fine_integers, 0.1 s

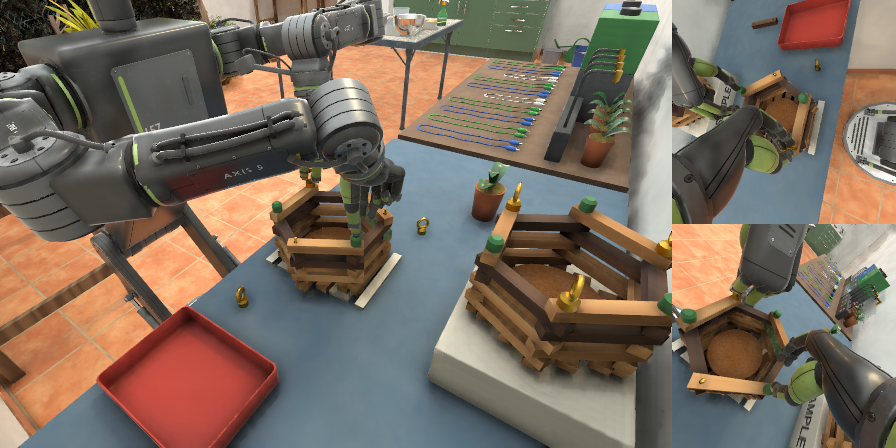R 539 1 147, 1 -1 -100, -19 98 -1, 33, tips 15 23 124, 23 71 125, 7 71 126, -10 40 66, -22 39 60. L 382 69 151, -26 23 -94, -67 66 35, 2, tips 15 -37 124, 24 -53 126, 7 -56 125, -10 -41 57, -22 -41 52. Base. Camera 758 -377 482, -46 64 -62, 83 56 -3
53876,110,14747,-3024,31206,-222,3312,1493,2291,12411,2343,7110,12522,660,7096,12573,-969,4004,6599,-2155,3927,5987,38226,6944,15092,11380,-27253,-4774,194,1514,-3716,12385,2440,-5252,12569,675,-5568,12526,-964,-4145,5681,-2152,-4111,5214,0,0,0

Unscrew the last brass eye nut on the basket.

53836,48,13928,-3028,31265,-142,3480,1670,2091,12509,2342,7151,12526,663,7088,12576,-974,3996,6615,-2135,3908,5935,38397,7232,15099,17556,-22922,-4090,0,1706,-5269,11804,2155,-4267,12174,617,-4720,12148,-1065,-4234,5604,-2118,-4116,5216,2,0,1
